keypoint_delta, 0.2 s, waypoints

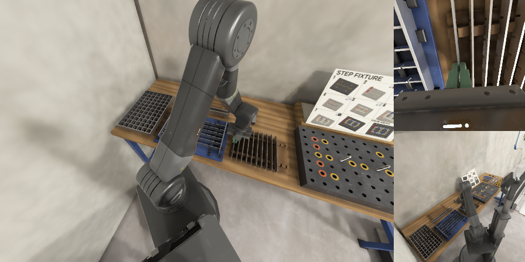R 216 639 392, 0 100 0, 95 0 -32, 2. Base. Head -32 54. Camera 659, 0 81 58, 100 0 0

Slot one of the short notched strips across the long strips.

R500500500503499499495500502 B500500500
